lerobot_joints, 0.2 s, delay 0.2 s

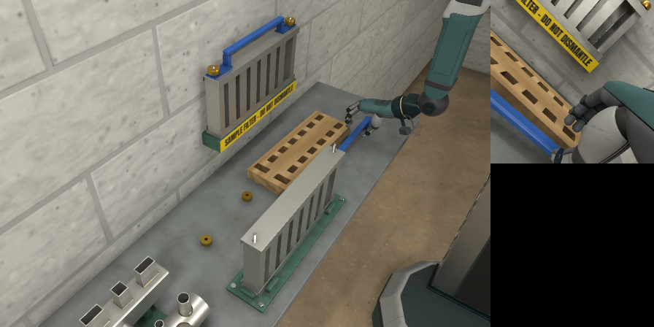R joints 90 57 123 -58 0, 74 -517 77, 0 -34 -94, 0 -94 34, 36, tips 15 21 125, 21 72 125, 4 72 125. Torso joints 803. Base. Camera 1090 -204 844, -60 -43 -67, -58 81 0
{"j1.pos": 90.1, "j2.pos": 57.2, "j3.pos": 123.3, "j4.pos": -57.7, "j5.pos": 0.1, "grip.pos": 37, "thumb_x.pos": 15.1, "thumb_y.pos": 21.2, "thumb_z.pos": 124.6, "index_x.pos": 21.0, "index_y.pos": 71.8, "index_z.pos": 125.5, "middle_x.pos": 4.2, "middle_y.pos": 72.3, "middle_z.pos": 124.9, "t1.pos": 802.9, "forward.pos": 0.0, "left.pos": 0.0, "turn_left.pos": 0.0}

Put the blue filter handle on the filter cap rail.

{"j1.pos": 90.1, "j2.pos": 63.3, "j3.pos": 119.5, "j4.pos": -60.0, "j5.pos": 0.1, "grip.pos": 38, "thumb_x.pos": 15.2, "thumb_y.pos": 21.0, "thumb_z.pos": 124.6, "index_x.pos": 21.0, "index_y.pos": 72.0, "index_z.pos": 125.5, "middle_x.pos": 4.3, "middle_y.pos": 72.2, "middle_z.pos": 124.8, "t1.pos": 802.9, "forward.pos": -0.1, "left.pos": 0.0, "turn_left.pos": 0.0}
